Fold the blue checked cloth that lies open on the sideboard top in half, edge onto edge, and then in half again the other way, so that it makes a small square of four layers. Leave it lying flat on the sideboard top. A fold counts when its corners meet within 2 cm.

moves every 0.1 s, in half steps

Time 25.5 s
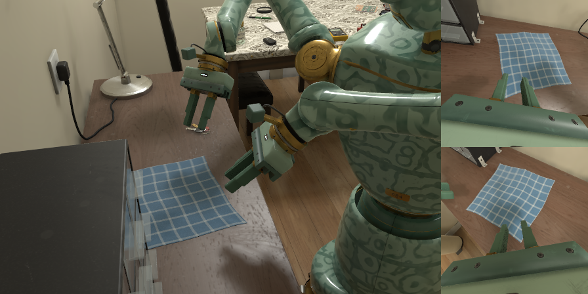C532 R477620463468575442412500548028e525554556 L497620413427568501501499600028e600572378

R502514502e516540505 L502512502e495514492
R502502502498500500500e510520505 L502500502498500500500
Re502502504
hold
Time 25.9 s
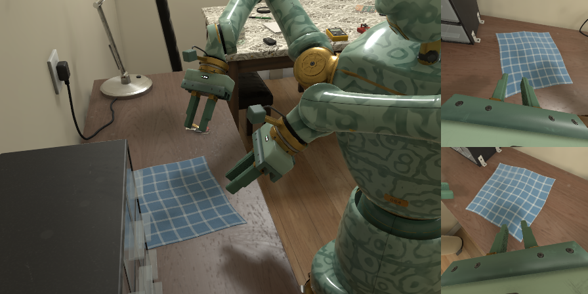C532 R478621463468574441412500548028e528559557 L497620413427568501501500600028e599573377

hold
hold
R502526500512500495500e473506492 L502526502501500490500
R502552502521500491500e450502475 L502552502501500478500
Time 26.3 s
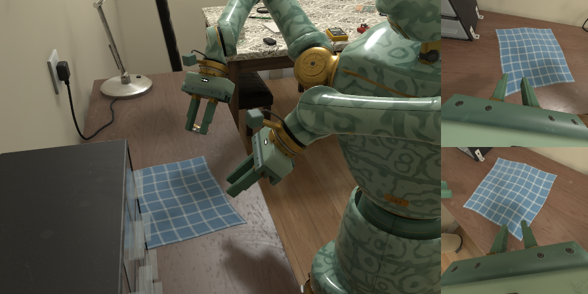C532 R478624463470578445412500548028e525560556 L497624413431572501501500600028e598574378

R498566500525500488500 L498566498500500472500
R500560500523500488500 L500558498500500474500
R502536500515500491500 L502534500499500484500
L502510502
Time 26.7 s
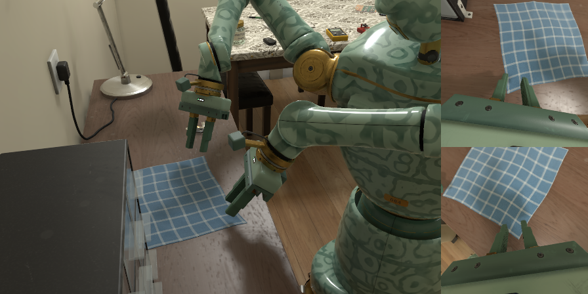C532 R477635463476587457412500548028e515558548 L497635413442582501502500600028e593578382

hold
R502498502
R502504502 L502504500
R504522500 L504522502
